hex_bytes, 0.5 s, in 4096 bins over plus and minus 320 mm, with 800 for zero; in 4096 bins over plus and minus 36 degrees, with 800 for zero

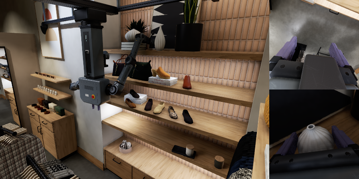R 290 -7 1888, 90 25 37, 38 0 -93, 94. L -550 879 2112, 0 100 0, 85 0 -53, 94. Base. Camera 1131, 0 27 96, 100 0 0

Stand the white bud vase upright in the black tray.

7E47FE8048007F4804000800800800800800800000800800800
